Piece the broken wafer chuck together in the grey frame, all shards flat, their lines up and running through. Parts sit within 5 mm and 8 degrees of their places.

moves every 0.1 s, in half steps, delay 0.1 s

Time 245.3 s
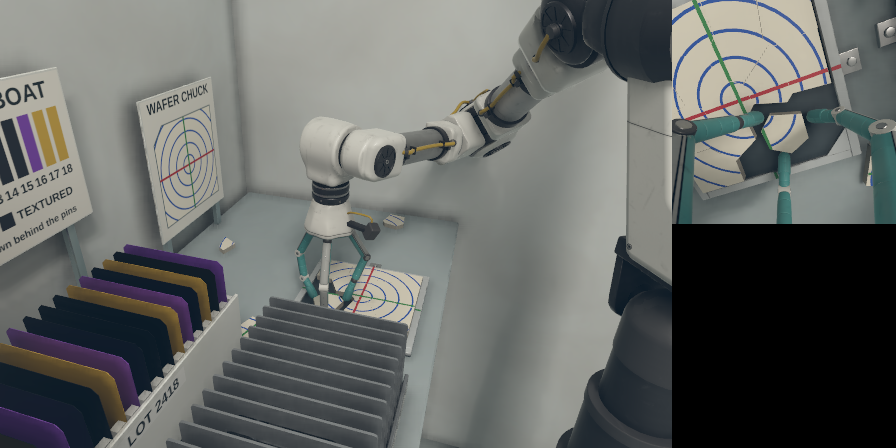C528 R497628423499600500408499461057t500466699i532519699m471517699e572563474

R500476498505508483500i498499500e445472513
R499484496508514474500t500499500e419464513
R499490496511518468500t500499500m499500500e409462511
R500498498510516472500e420466507
R500510500507510481500e448472506
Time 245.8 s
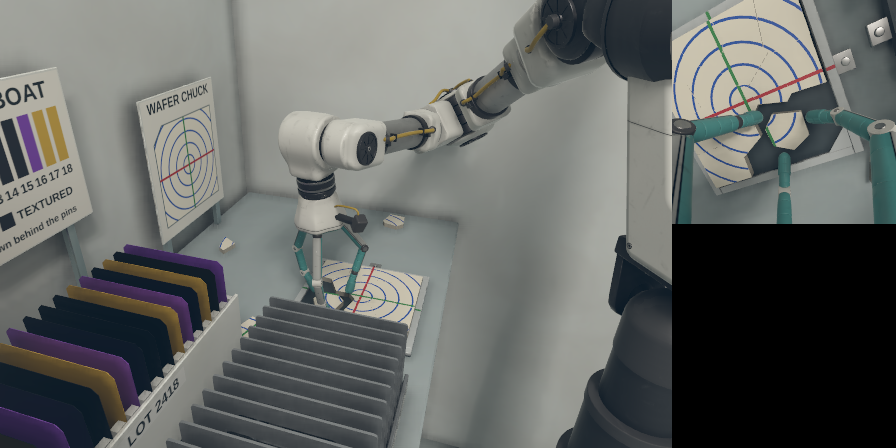C528 R498625422513599504406514468057t500465699i531518699m470518699e562558476

R504516501e475474510
R508512501e490472516
R514506502e501468520
R521500503
R525498504
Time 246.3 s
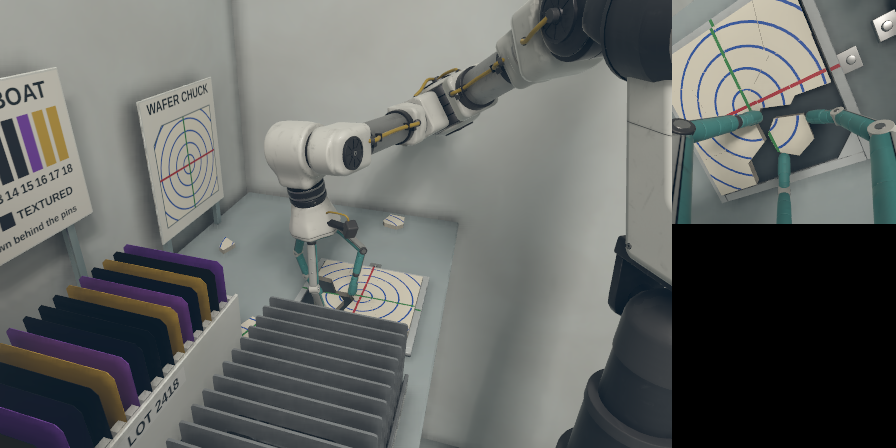C528 R499627423519598506406520471058t500465699i531518699m469518699e554553478

R527498504
R525498504
R519498503
hold
hold
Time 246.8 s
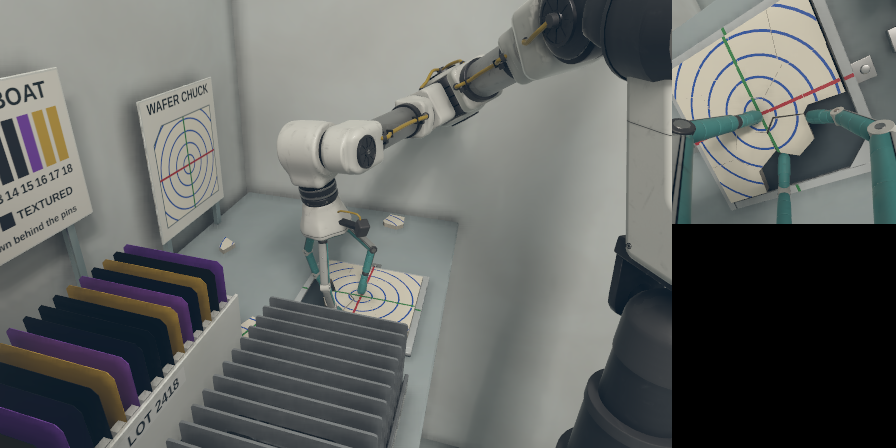C528 R503627424519598506406520471058t500465699i531518699m469518699e557549481

hold
hold
R500486498498492500500t500499500i501500500m499500500
R497476496496480501500
R489468492490454502500
R480468489484426503500
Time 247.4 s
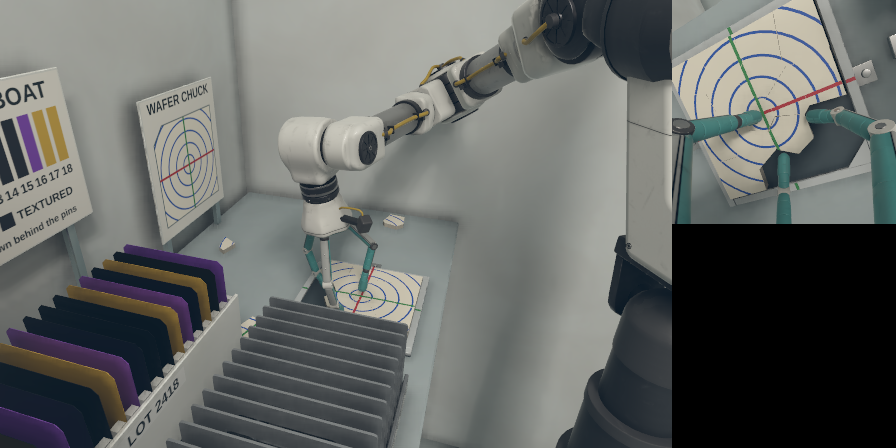C528 R503625424519598506408520465059t500464699i531518699m469518699e557548482

R473474484480404501500
R469480481480392503500
R464486477480386503500
R462490478482384503500e475494496
R462494478483382505500
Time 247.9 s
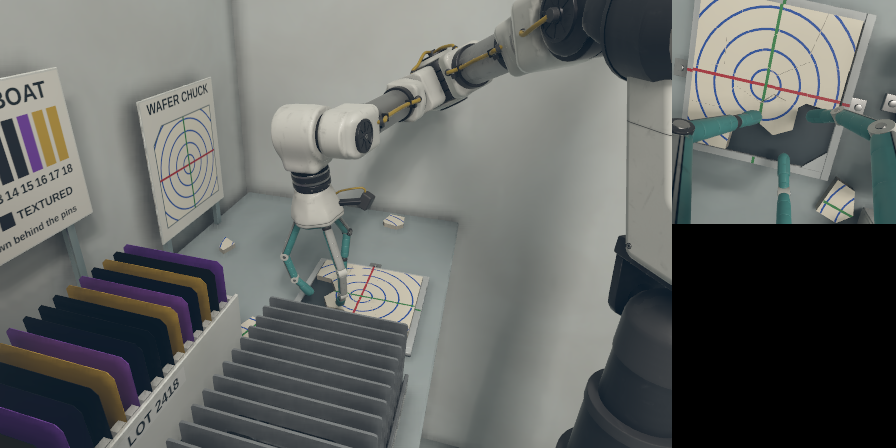C528 R498621421514599504443512418059t500464699i531518699m469518699e552542483

R462496476485382505500
R462496476485382507500
R462496476487382506500
R462496476489382508500
R462498476491382508500
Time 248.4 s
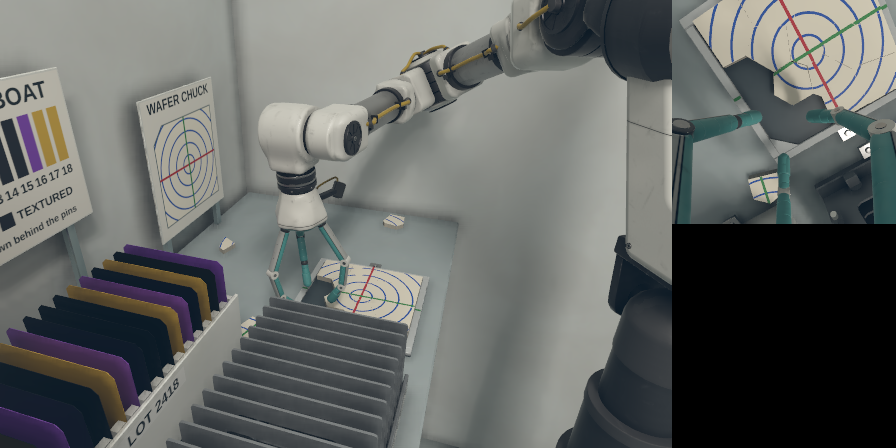C528 R488621416508600502528500404059t500464699i531518699m469518699e546542481

R464498476491382508500
R460498476493386507500
R446498468495404507500
R430498459497426507500
R422502454499456504500
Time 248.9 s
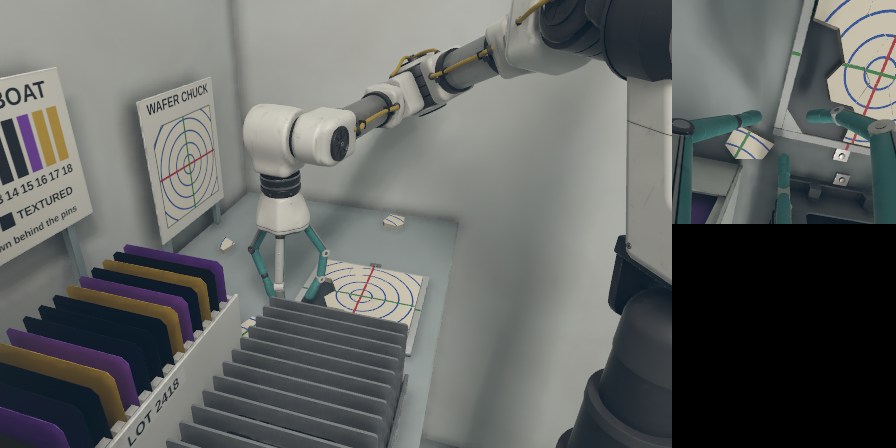C528 R479621411502600501586499449059t500464699i531518699m469518699e541544478

R422504454
R444510467e464544453
R466514479500496502500e483530470
R486512490
hold
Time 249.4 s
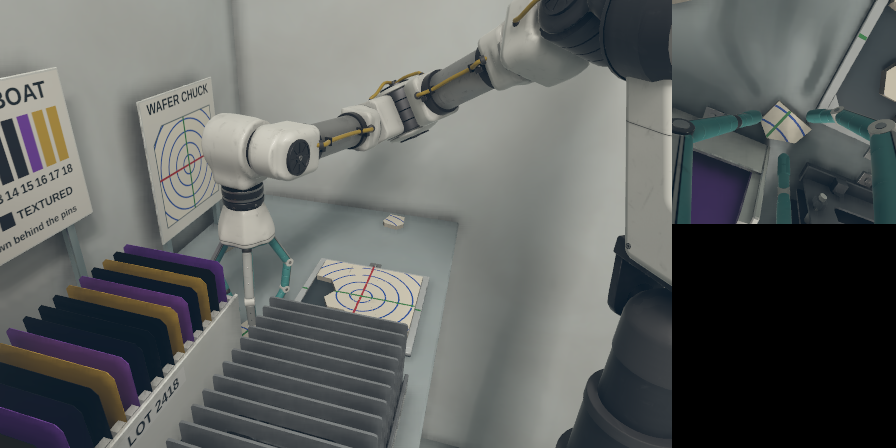C528 R467623405501600500593499462059t500464699i531518699m469518699e532554468

hold
hold
hold
R502504498
R500512498
R500522498
